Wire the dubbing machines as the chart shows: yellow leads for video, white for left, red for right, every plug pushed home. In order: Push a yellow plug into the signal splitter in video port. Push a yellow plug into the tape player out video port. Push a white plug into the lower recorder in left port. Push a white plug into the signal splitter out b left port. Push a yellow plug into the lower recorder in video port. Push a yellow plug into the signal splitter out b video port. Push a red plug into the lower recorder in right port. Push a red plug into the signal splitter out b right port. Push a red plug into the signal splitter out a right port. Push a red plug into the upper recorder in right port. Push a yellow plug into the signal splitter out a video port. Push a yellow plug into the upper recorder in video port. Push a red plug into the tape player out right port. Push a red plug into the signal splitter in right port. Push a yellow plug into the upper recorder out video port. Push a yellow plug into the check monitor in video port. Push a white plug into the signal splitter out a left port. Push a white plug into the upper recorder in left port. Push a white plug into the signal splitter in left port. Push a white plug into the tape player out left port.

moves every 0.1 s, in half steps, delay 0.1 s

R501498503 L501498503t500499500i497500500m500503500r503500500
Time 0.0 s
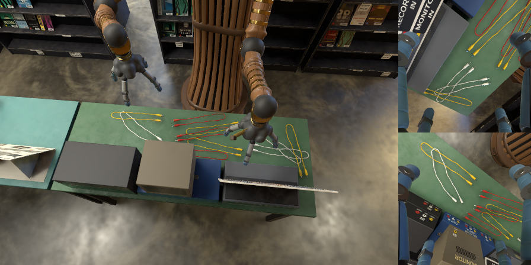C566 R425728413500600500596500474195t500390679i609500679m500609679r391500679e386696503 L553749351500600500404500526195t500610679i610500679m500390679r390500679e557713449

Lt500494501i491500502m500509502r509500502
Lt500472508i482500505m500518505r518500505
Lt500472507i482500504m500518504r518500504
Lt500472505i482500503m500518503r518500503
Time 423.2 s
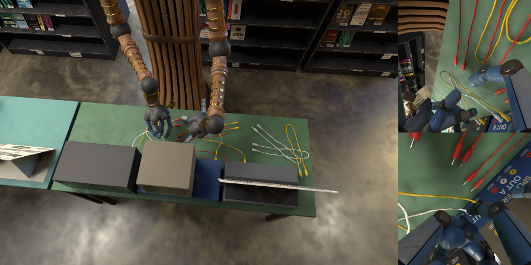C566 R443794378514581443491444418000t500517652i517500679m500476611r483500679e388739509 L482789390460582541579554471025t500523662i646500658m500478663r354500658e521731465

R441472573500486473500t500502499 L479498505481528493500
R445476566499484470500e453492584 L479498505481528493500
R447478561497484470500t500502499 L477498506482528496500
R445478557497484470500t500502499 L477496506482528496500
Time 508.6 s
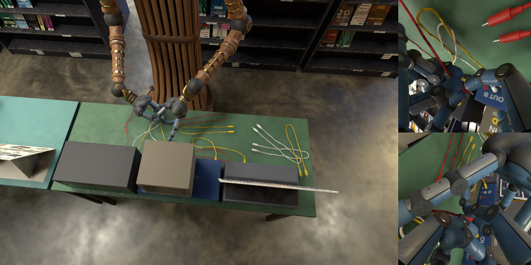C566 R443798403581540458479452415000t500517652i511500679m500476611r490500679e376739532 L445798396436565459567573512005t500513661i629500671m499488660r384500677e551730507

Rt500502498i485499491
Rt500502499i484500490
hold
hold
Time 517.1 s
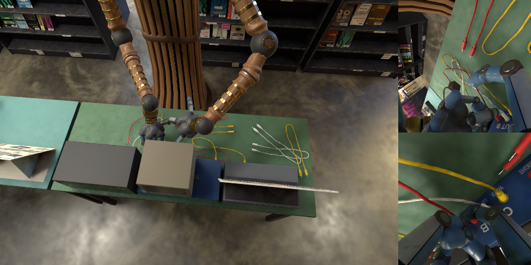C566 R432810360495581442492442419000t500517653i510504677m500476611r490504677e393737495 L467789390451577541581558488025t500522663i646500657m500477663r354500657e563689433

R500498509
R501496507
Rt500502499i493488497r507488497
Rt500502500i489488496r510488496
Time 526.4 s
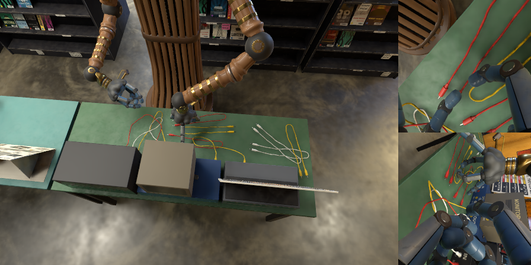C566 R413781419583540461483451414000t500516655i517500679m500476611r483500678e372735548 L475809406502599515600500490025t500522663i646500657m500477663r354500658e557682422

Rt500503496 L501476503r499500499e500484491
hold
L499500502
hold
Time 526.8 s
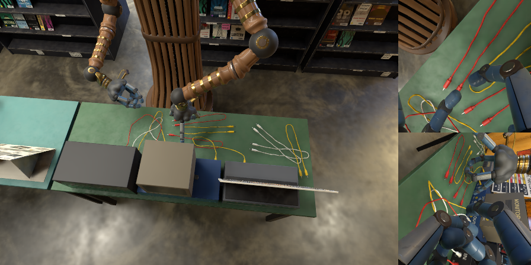C566 R413781419583540461483451414000t500517652i517500679m500476611r483500678e372735548 L475802406502599515600500490025t500522663i646500657m500477663r354500657e559677421

Rt500502499
hold
Rt500502499 L497498501
Rt500502499 L492498498499504502500
Rt500502500 L484498496498510504500e493512501
Rt500502500 L475496492498514504500e491520504
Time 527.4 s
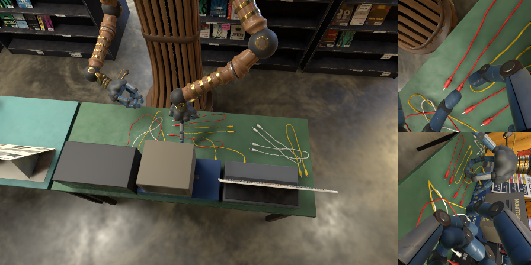C566 R413781419583540461483451414000t500517654i517500679m500475611r483500678e372735548 L474802406501599515599500489025t500522663i646500657m500477663r354500657e558677421

L469494491496516504500e487522504
Rt500504495 L463494488495520506500e484522505
L456492485494522508500e482528509
Rt500504494 L452490480492526507500e481534511
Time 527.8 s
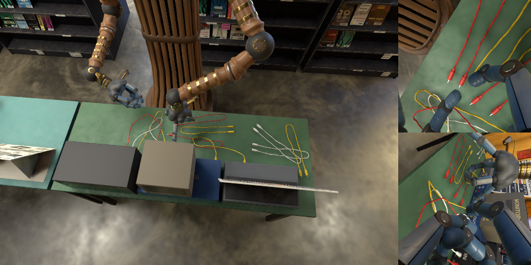C566 R413781419583540461483451414000t500515656i517500679m500476611r483500678e372735548 L467801403499599513597504476025t500522663i646500657m500477663r354500657e556682422

L448490479489530508500e478536513
L446488478489532508500e477538515
L447486476489532508500e474540516
L447486476489534508500e472544520
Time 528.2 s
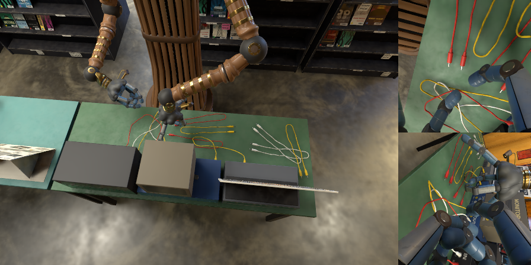C566 R413781419583540461483451414000t500517652i517500679m500476611r483500678e372735548 L456799398495600507589507455025t500522663i646500657m499477663r354500657e551689424

R499498502t500502499 L446484473487536507500e470546523
L449484472486536506500e468546524
Rt500502499 L455486473487534504500e469546527
Rt500502499 L462486474487534504500e467548530
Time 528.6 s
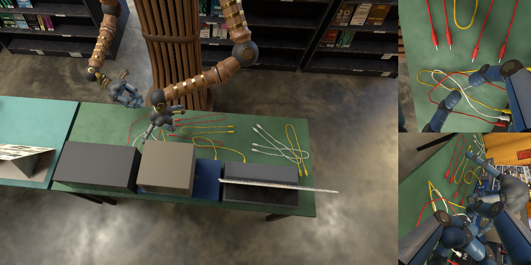C566 R413781419583540461483451414000t500517653i517500679m500476611r483500678e372735548 L444795392491600501573507432025t500522663i646500657m499477663r354500657e544699429

Rt500502500 L465486476487534503500e465548534
Rt500502500 L471488477487534500500e464546536
Rt500503498 L479492479487534498500e464544536
Rt500504495 L487496480490532497500e466542537
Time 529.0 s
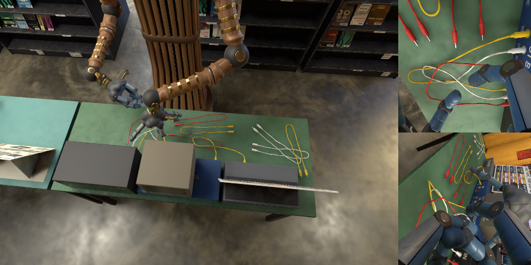C566 R413781419583540461483451414000t500515656i517500679m500476611r483500678e372735548 L436793385489599495552502414025t500522663i646500657m500477663r354500657e537709436

L494498486492530498500e467542539
Rt500504494 L499502488493530496500e466540541
Rt500503496 L506506492494528495500e464536540
L510508498495526493500e467532539
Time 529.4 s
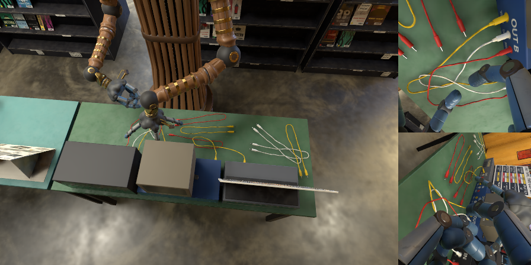C566 R413781419583540461483451414000t500517653i517500679m500476611r483500678e372735548 L435793381489599493529496404025t500522663i646500657m500477663r354500657e529718444

L513510502497524492500e470530538
L516514504499524493500e470528537
Rt500502498 L519516507501522494500e474524534
Rt500502499 L521516511502520492500e475520532
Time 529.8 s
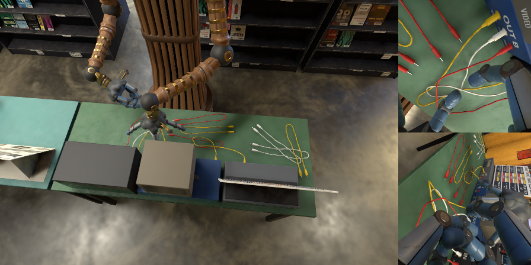C566 R413781419583540461483451414000t500517652i517500679m500476611r483500678e372735548 L438795381493600494509494401025t500522663i646500657m500477663r354500657e523725453

L521514513502518492500e477518529
Rt500502500 L518514513503516495500e480516526
L518514513503512495500e484512523
Rt500502500 L518514513503510495500e486508520
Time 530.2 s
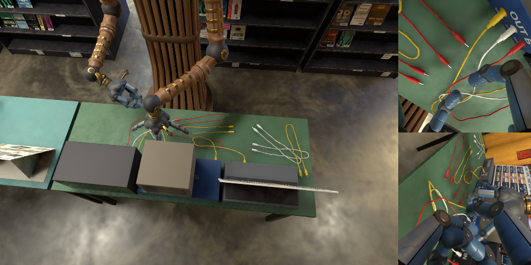C566 R413781419583540461483451414000t500517654i517500679m500476611r483500678e372735548 L442799383497600497494497400025t500522663i646500657m500477663r354500657e518729460

Rt500503498 L514512512502510496500e488506514
Rt500504495 L511508510502508496500
L507504508502504496500e494504504
Rt500504494 L506502505501502498500
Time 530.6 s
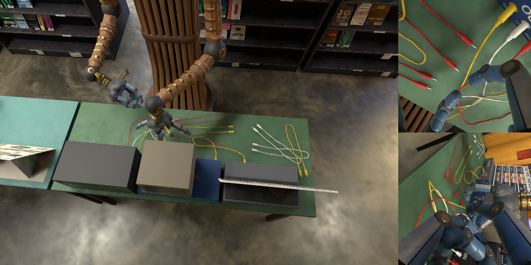C566 R413781419583540461483451414000t500516655i517500679m500476611r483500678e372735548 L445802386499600499486499401025t500522663i646500657m500477663r354500657e516731464

hold
hold
L501500503
Rt500502498 L505510503500502500500
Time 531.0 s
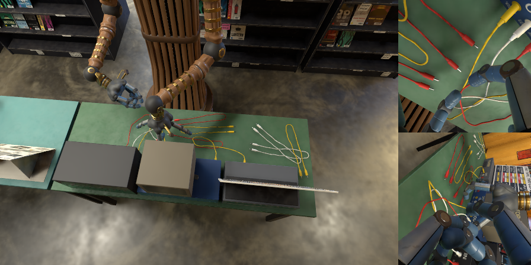C566 R413781419583540461483451414000t500517652i517500679m500476611r483500678e372735548 L446802386500600500485500401025t500522663i646500657m500477663r354500657e515731464

Rt500502499 L512522504
L518534504500502500500
Rt500502499 L522540504500502500500
Rt500502499 L524540505499504502500
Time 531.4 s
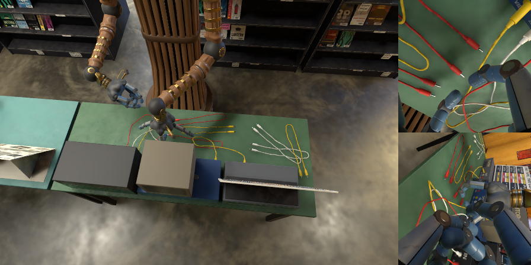C566 R413781419583540461483451414000t500517653i517500679m500476611r483500678e372735548 L449808387500600500484500401025t500522663i646500657m500477663r354500657e515732466

Rt500502500 L521538506
Rt500502500 L513532504
L504524502
Rt500504495 L501518503
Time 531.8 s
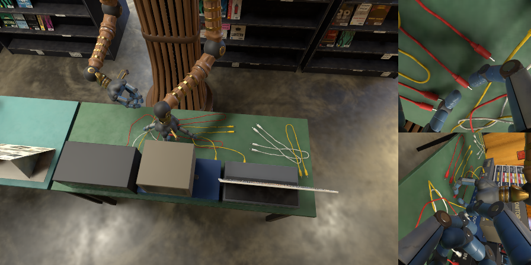C566 R413781419583540461483451414000t500515656i517500679m500476611r483500678e372735548 L452816387499600500482500402025t500522663i646500657m500477663r354500657e515733470

L501514503
Rt500504494
hold
hold
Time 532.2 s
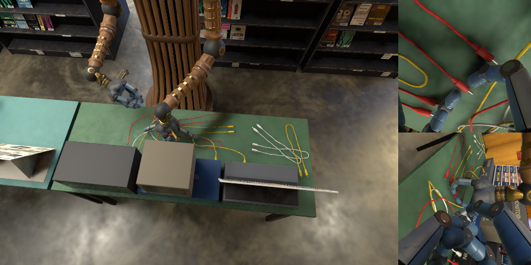C566 R413781419583540461483451414000t500517653i517500679m500476611r483500678e372735548 L452819388499600500482500402025t500522663i646500657m500477662r354500657e515733470

L500500500
hold
Rt500502498 Lt500501501
Rt500502499 Lt500498501m501502501
Lt500492501m501508501
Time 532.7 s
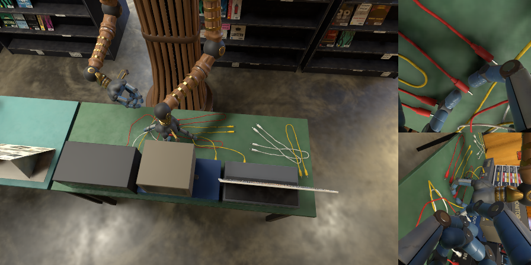C566 R413781419583540461483451414000t500517652i517500679m500476611r483500678e372735548 L452819387499600500482500402025t500522662i646500657m500478662r354500657e515733469

Rt500502500 L501500503t500499499m500501499
Rt500502500 Lt500496497i496500504m500507496r502500502
Rt500502500 Lt500493495i492500506m500511493r505500505
Rt500503498 Lt500491496i492500506m500512493r508500506
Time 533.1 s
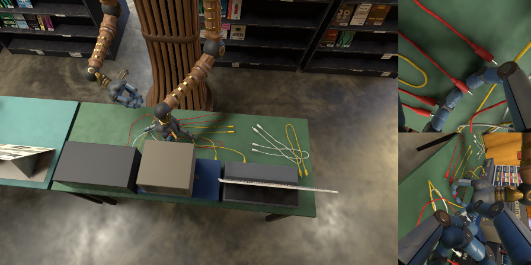C566 R413781419583540461483451414000t500516655i517500679m500476611r483500678e372735548 L452819387499600500482500402016t500518661i646500658m500482661r355500658e515733469

Rt500504495 L501498503500502500500i492500506m500508496r508500506
Li492500506r508500506
Rt500504494 Li492500506r508500506
Lt500495497i492500506m500508495
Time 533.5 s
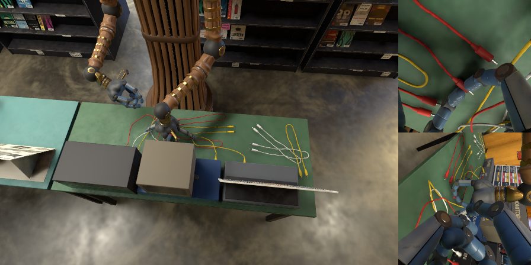C566 R413781419583540461483451414000t500516654i517500679m500476611r483500678e372735548 L452819387500600500482500402006t500513660i641500661m500488660r362500664e515733469

Lr508500505
Li492500506r508500505
Rt500502498 L502498501
Rt500502499 L504490502r508500505
L504486502i492500506r508500505
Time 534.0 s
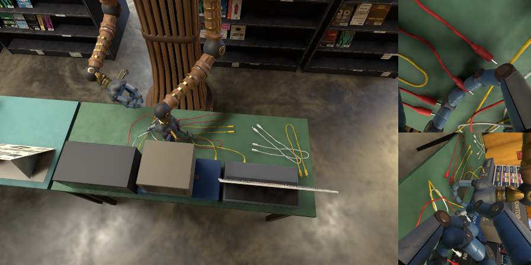C566 R413781419583540461483451414000t500517652i517500679m500476611r483500678e372735548 L452818387500600500482500402005t500513661i639500663m500488660r366500667e515733469

Rt500502499 L503484504i492500505r508500505
Rt500502499 L503480504i492500505r508500505
Rt500502500 L502480505i492500505r508500504
Rt500502500 L500486504t500494496i492500505r508500504
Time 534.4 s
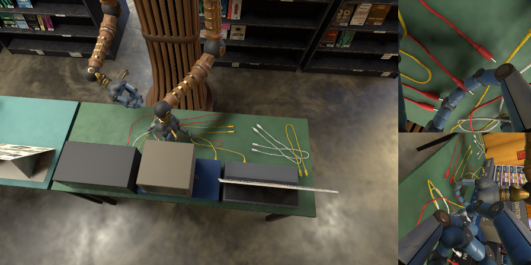C566 R413781419583540461483451414000t500517654i517500679m500475611r483500678e372735548 L452815388500600500482500402005t500513661i629500670m500488660r376500673e515734470

Rt500503498 Li491500505r506500503
Rt500504495
Li494500503m500509494
Rt500504494
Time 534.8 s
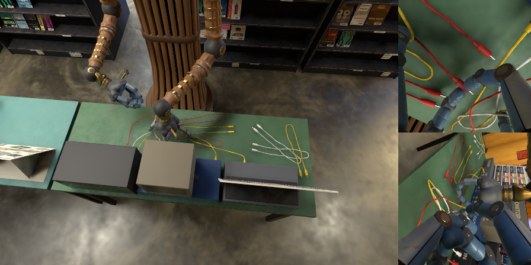C566 R413781419583540461483451414000t500516654i517500679m500476611r483500678e372735548 L452813388500600500482500402005t500513661i621500675m500487661r383500677e515734471

L501498503500498500500i495500502
R504502500 L501490503503492504500
R508504497 L501480503504484509500
R511504496t500502498 L500474504505478512500
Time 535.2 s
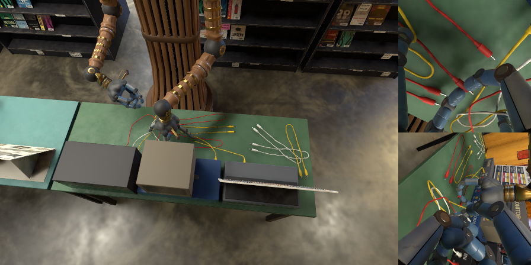C566 R413781418583540461483451414000t500517652i517500679m500476611r483500678e372735548 L452812388498600501486501401005t500513661i618500676m500488661r384500677e515734471

R511502496t500502499 L499472506507474513500
R512502495 L501470507507472513500
R513504496t500502499 L499472506507472513500
R513506496t500502499 L497478505509472513500
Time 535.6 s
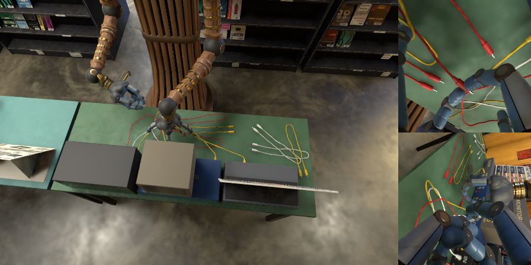C566 R416782417583540461483451414000t500517653i517500679m500476611r483500678e372735547 L452806389488599504505505400005t500513661i621503674m500488661r384500677e514735475

R513506493t500502500 L496480507509472513500
R514506494t500502500 L496484509509470513500
R516506495 L495490511509468513500t500494496i491492505
R516506495t500504495 L493492514509468513500i491489505
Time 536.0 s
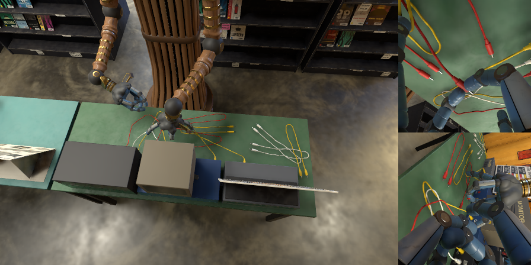C566 R419784415583540461483451414000t500515656i517500679m500476611r483500678e373736545 L452802388478597506523511403005t500513661i627512671m500488661r384500677e513736478

R516504495 L493494514511466514500i491487505
R514506494t500504494 L492496516513464515500i492485506
R515508492 L489498517512462517500i492482506
R515508492 L486500520512460517500
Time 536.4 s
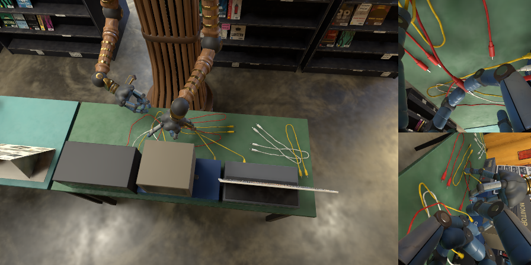C566 R423786413583540461483451414000t500517653i517500679m500476611r483500678e374736543 L453800388468595506539518410005t500512661i630522667m500488661r384500677e512737482

R514506494 L485500521513458518500
R514506494 L484498523515456519500
R514506494t500502498 L495496511511458514500i492492504
R515508492t500502499 L500498504509464513500i493498504
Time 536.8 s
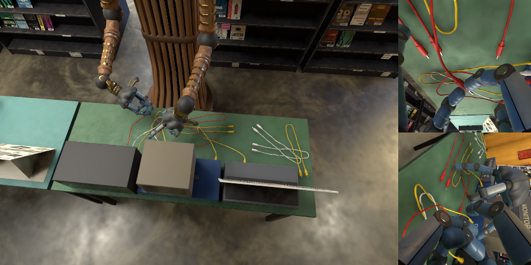C566 R426787411583540461483451415000t500517652i517500679m500476611r483500678e374737541 L451799391457590503556530423005t500512661i622501673m500488661r384500677e507738489

R519508489 L501500503508468515500
R519508489t500502500 L504498502508470515500
R518506491t500502500 L504496504507470513500
R517506493t500502500 L502496505507472513500
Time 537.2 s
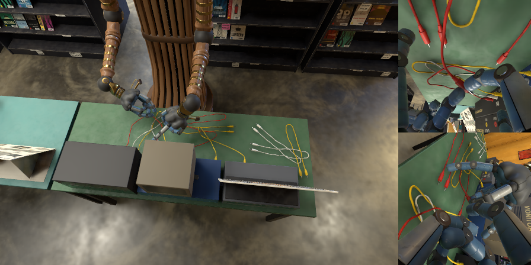C566 R430789409583540461483451414000t500516654i517500679m500476611r483500678e375737538 L451799391447585497569541441005t500512661i616500677m500488661r384500677e502739496

R516506495t500503498 L499498506507472513500
R514506494t500504495 L500498504507472513500
R514506494 L498498504507474513500
R514506494t500504494 L501498503507474513500
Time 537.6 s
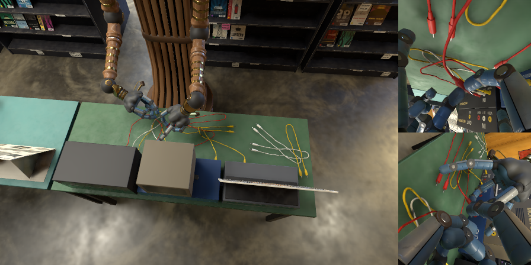C566 R434791407583540461483451414000t500516655i517500679m500476611r483500678e376738536 L451798391441580489576551459005t500512661i616500677m500488661r384500677e496739502

R514504494 L502498505505474512500e462496526
R512502495 L501498507505474512500
R509502496 L499498506507472513500
R509504496t500502498 L500498504507472513500
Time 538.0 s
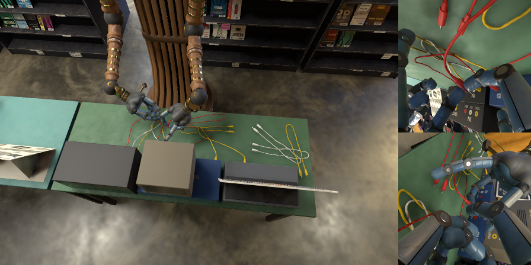C566 R436792405583540461483451414000t500517652i517500679m500476611r483500678e376738534 L451798391436575481577560478005t500512661i616500677m500488661r384500677e488739508

R511506496t500502499 L500500504507472513500
R511504496 L501500503507472513500
R509502496t500502499 L500500504507474513500
R509502496t500502499 L500500504506476510500e461488516
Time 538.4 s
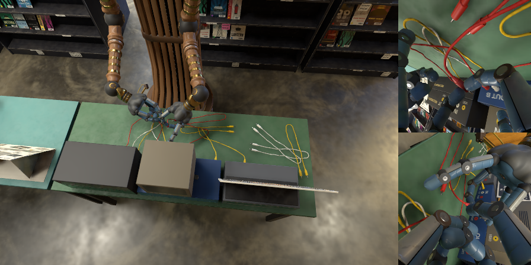C566 R439793404583540461483451414000t500517653i517500679m500476611r483500678e377739532 L451798391434569471573568498005t500512661i616500677m500488661r384500677e480737513

R508502497t500502500 L501500503504478509500
R507502499t500502500 L501498503504482509500
R507504499t500502498 L500498504504486506500
Rt500504495
